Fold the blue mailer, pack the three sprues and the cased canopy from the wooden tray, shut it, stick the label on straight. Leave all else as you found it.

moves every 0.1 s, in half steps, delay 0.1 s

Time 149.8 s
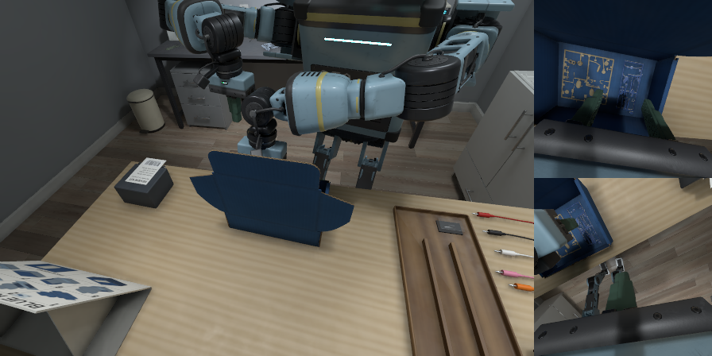C544 R473595407500600500412500548000e431541471 L495621368494599485407500537064e572554357

L622492457500530500500e623482430
L626498455501532498500e627488442
L623500456501534498500e630494453
L621502455501534498500e631494465
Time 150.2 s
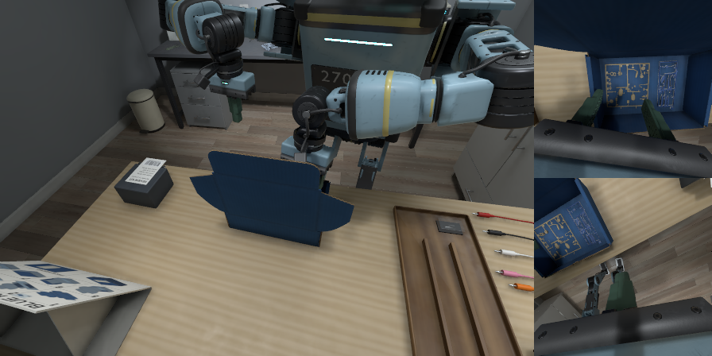C544 R474594407500600500412500548000e431540471 L521619358490599487418500558064e599550344

L622506453501532498500e634498476
L618502452501532498500e634500488
L619502455501532498500e637504499
L616498460501534498500e632502510
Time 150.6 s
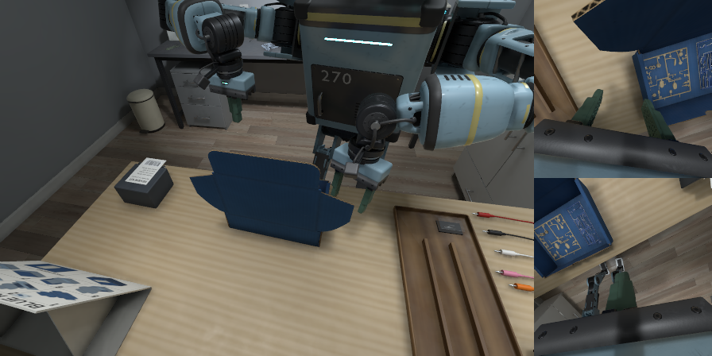C544 R474595407500600500412500548000e431541471 L547620348488599490435500576064e628550340

L616496468500536500500e629502523
L616502479501536498500e626508532
L612506489501538498500e619512542
L609508494498542499500e610514550
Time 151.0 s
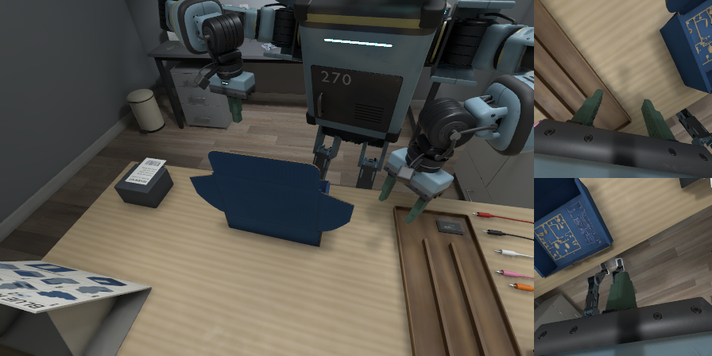C544 R474594407500600500412500548000e431541471 L572620343485599494458499591064e656552347

L605510501498544499500
L605508505501544498500
L604506510501544498500
L600506512500546500500
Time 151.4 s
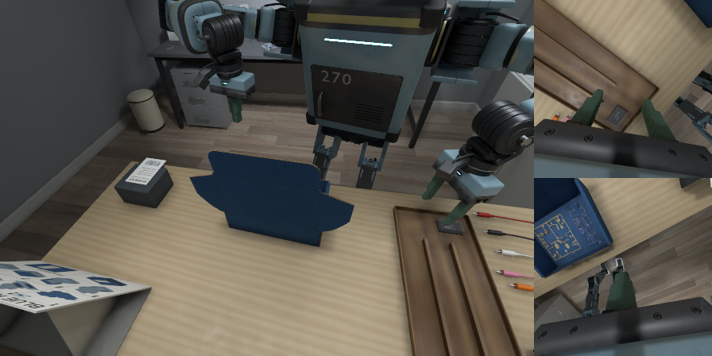C544 R474595407500600500412500548000e431541471 L595622344484599499490500599064e678556361

L599508514500546500500
L598508513501546498500
L575508511501536498500
L537504504498518499500
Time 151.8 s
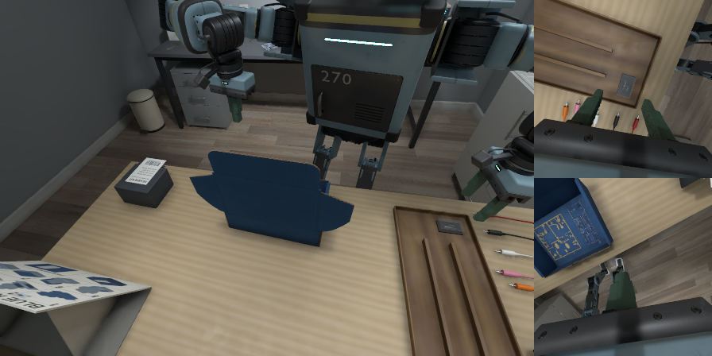C544 R474594407500600500412500548000e431541471 L615623346484599504522500598064e692561378

hold
hold
hold
hold
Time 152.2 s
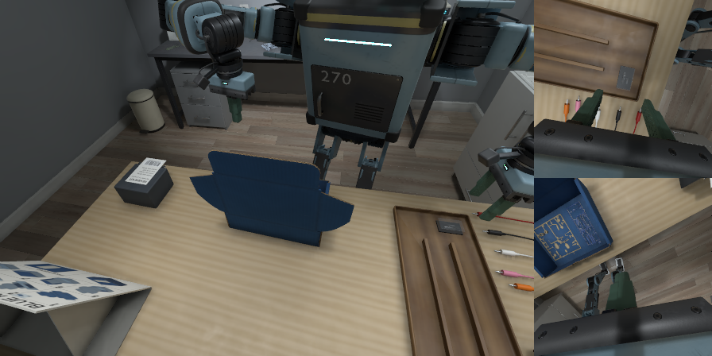C544 R473595407500600500412500548000e431541471 L616623346485599503524500597064e693561379

L494530506500500500484
L485560509
L481570512
L483564508
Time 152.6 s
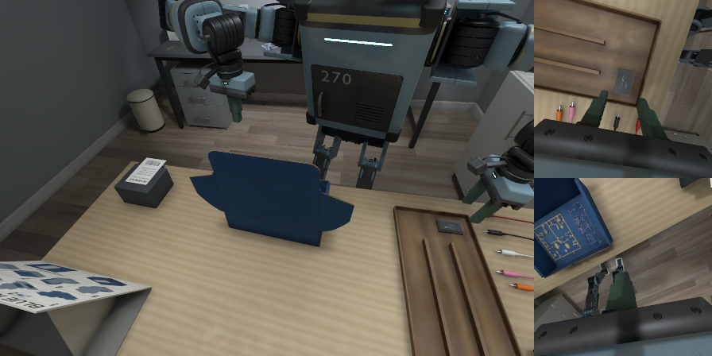C544 R474595407500600500412500548000e431541471 L613634348485599504524500597048e691561375

L490556505
L493546503
L495540501
L496534502
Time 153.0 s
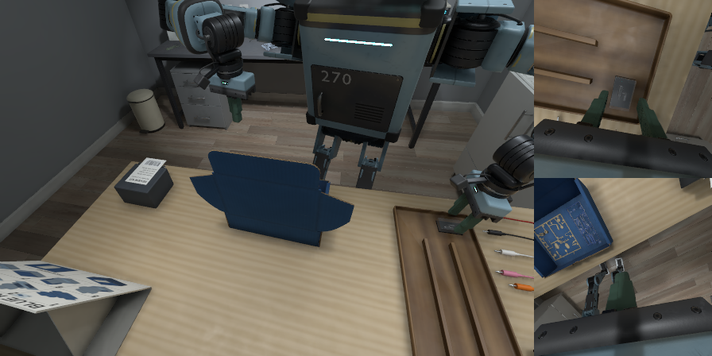C544 R474595407500600500412500548000e431541471 L611644349485599504524500597048e687563371

L497520501
hold
hold
hold
L500500500500500500497
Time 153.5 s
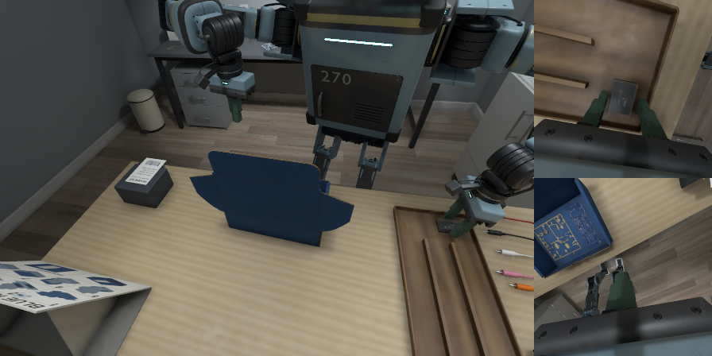C544 R474595407500600500412500548000e431541471 L611647349485599503524500597048e687563370

L500500500500500500497
L500500500500500500497
hold
L500500500500500500497
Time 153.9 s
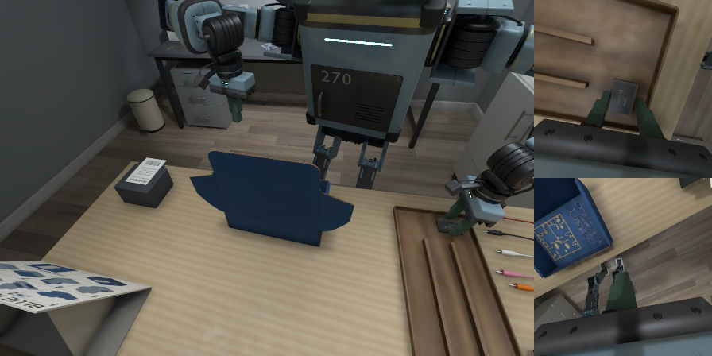C544 R474595407500600500412500548000e431541471 L611647349485599503524500597042e687563370

hold
L500500500500500500497
hold
L500500500500500500497
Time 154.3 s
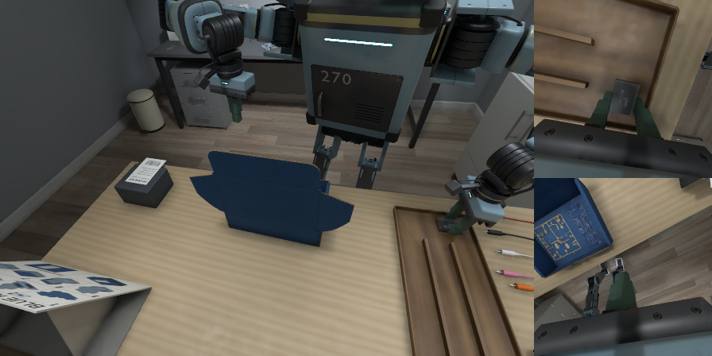C544 R474595407500600500412500548000e431541471 L611647349485599503524500597035e687563370

hold
L500500500500500500497
L500500500500500500497
L500500500500500500497
L500500500500500500497
L500500500500500500497
L500500500500500500497
L500500500500500500497
L500484500500500500497
L501458498500500500497
L501430498500500500497
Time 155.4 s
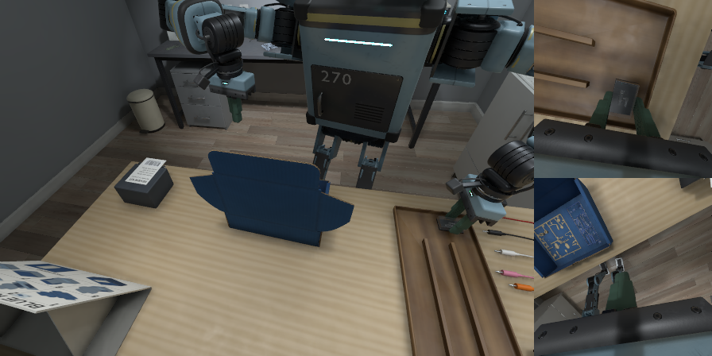C544 R474595407500600500412500548000e431541471 L611643349485599503524500597035e688563372

L498410499500498500497
L477408495500488500497
L441420490501472498497e467472454
L407446483503456499497e430466422
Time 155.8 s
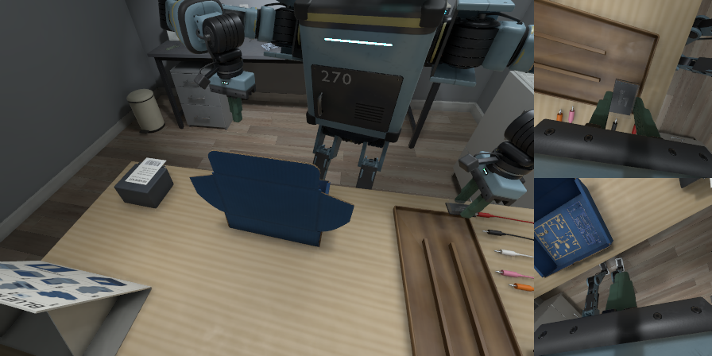C544 R474594407500600500412500548000e431541471 L606624348484599502514500599035e687559370

L384470479500444500500e406466408
L377490483500440500500e389474409
L378496484500440500500e383478419
L380494490499444502500e379480433
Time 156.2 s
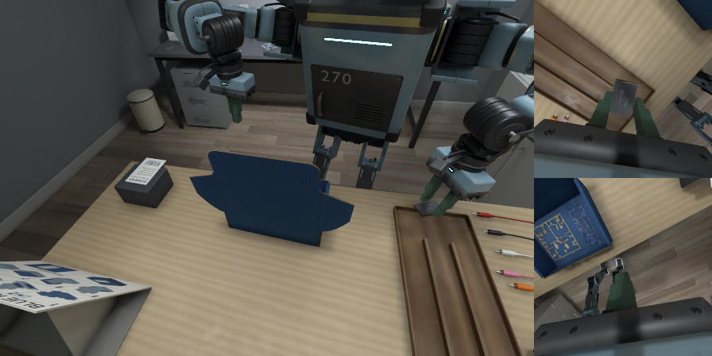C544 R474595407500600500412500548000e431540471 L580620344486599496471500596035e664553351

L386496503499448502500e382484447
L389498512499450502500e382488459
L394498517499454502500e381494469
L399498523499458502500e386496480
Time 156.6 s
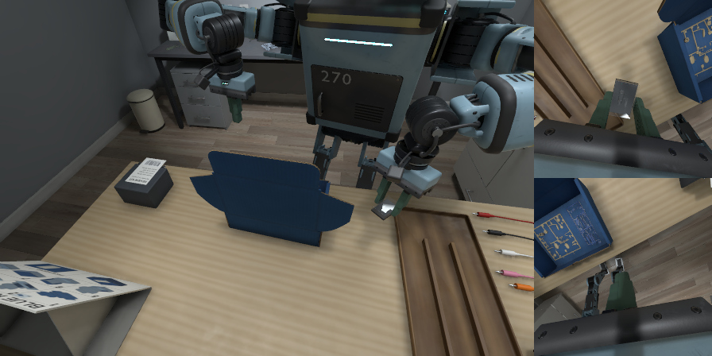C544 R474595407500600500412500548000e431541471 L556619346488599490439501579035e637550342

L408502528502460501500e394492489
L410502532502462501500
L409502534499464502500
L408504535499464502500
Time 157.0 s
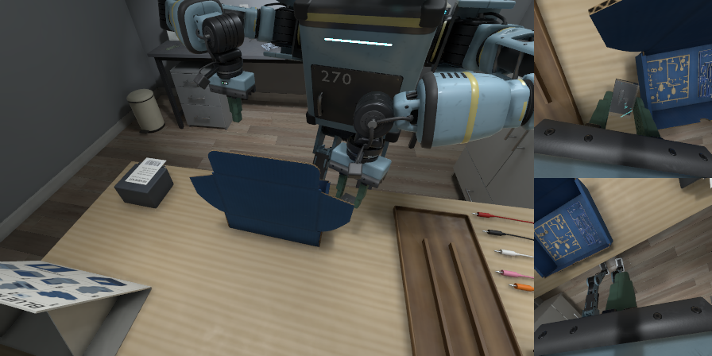C544 R474595407500600500412500548000e431540471 L536620353491599488419500558035e613549341

L408500535500464500500
L407498537500464500500e395500527
L407500537499464502500e398500534
L430500530499472502500
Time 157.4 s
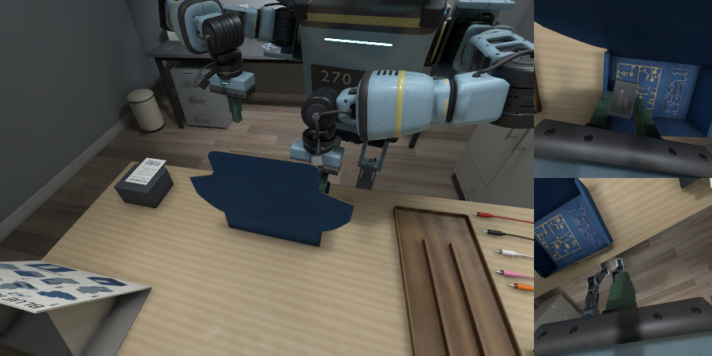C544 R474595407500600500412500548000e431541471 L516620361495599485406500534035e591550346

L467502515
L495500501499498502497
L503500499500500500497
L501500498500500500497
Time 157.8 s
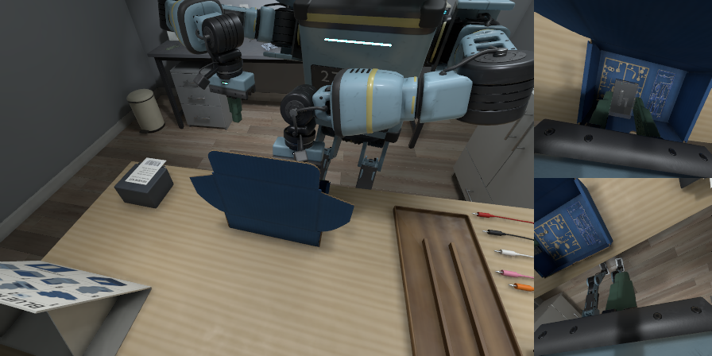C544 R474594407500600500412500548000e431541471 L512620363496599485404500528035e586551348

L498500499500502500497
L500500500500502500497
L500500500500500500497
L500498500500500500497
L500500500500500500497
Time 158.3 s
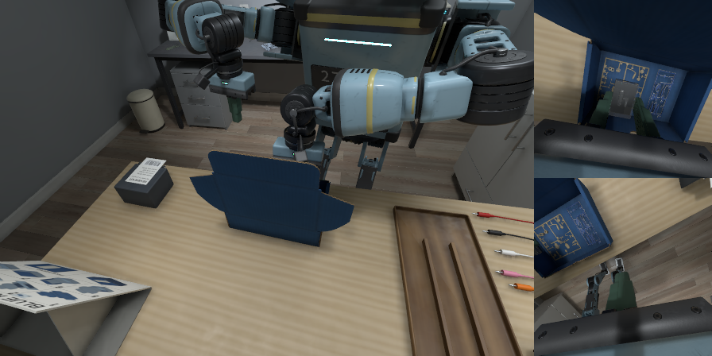C544 R474595407500600500412500548000e431541471 L512620363496599485404500528035e586551348

L500518500500500500497
L501550498
L502572501
L500576500e492540502
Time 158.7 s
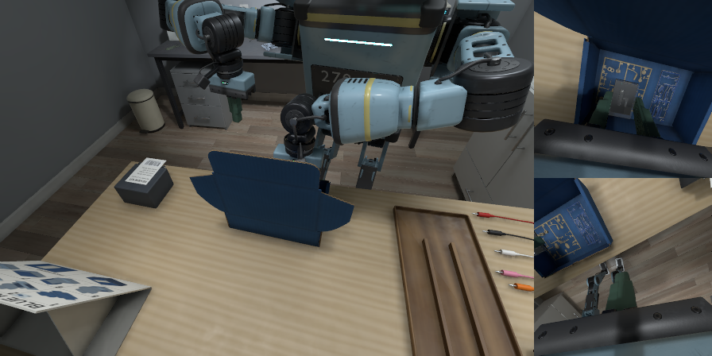C544 R474595407500600500412500548000e431541471 L512629363496599485404501528035e585556348

L500570500e493534503
L500560500e495532504
L500546500e498526503
L502538501e498520503
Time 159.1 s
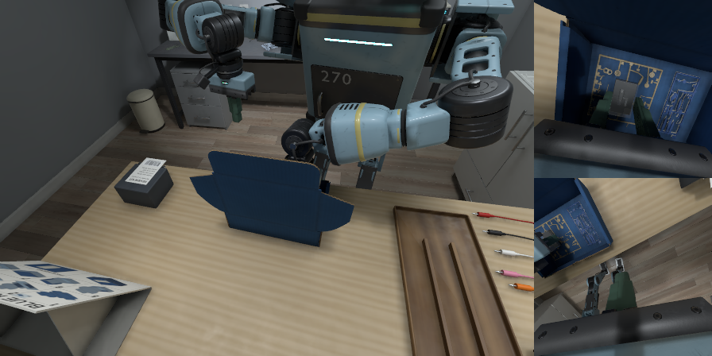C544 R474594407500600500412500548000e431540471 L512642363496599485404500528035e584563349

L502526501
L500510500
L500502500
hold
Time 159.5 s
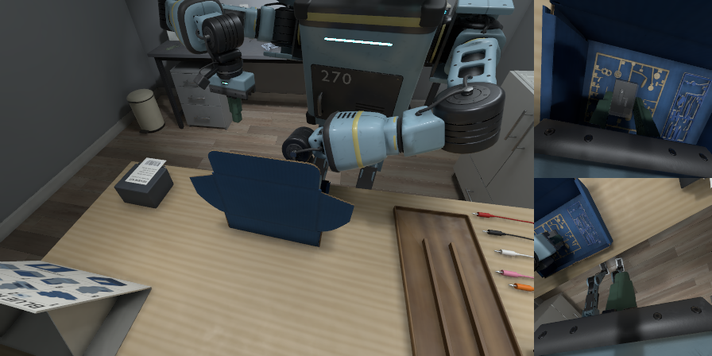C544 R474595407500600500412500548000e431540471 L512646363496599485404500528035e583565350

L500500500500500500497
L500500500500500500515
hold
hold
hold
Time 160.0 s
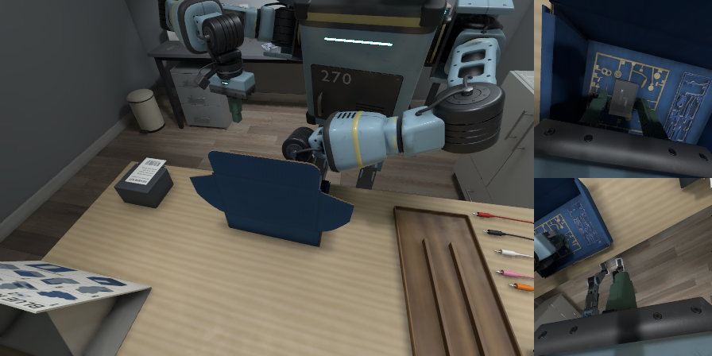C544 R474595407500600500412500548000e431540471 L512646363496599485404500528050e583565350

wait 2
L498484499
L498452499
L498422499
L501404498e513442494
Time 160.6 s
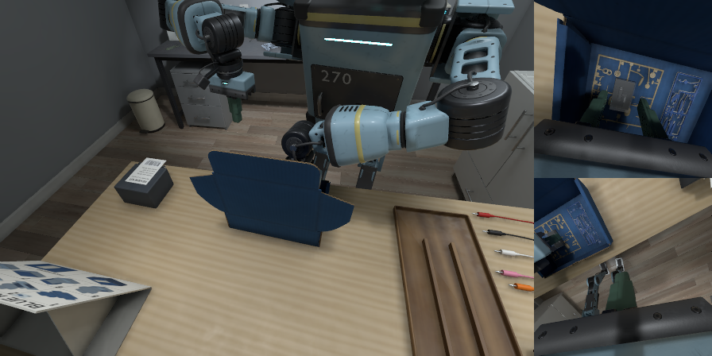C544 R474595407500600500412500548000e431540471 L512636363496599485404500528050e584560349

L519402495502502501500e529440487
L550414491503504499500e555448479
L578430487507506497500e579458473
L595446483507508497500
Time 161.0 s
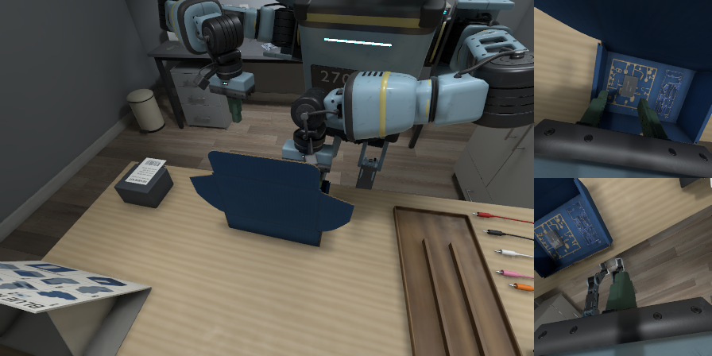C544 R473594407500600500412500548000e431541471 L521618361495599487405500531050e596548345

L606456480508510495500
L608456477508510495500
L608458477508508495500e612480493
L607460481507508497500e614482501
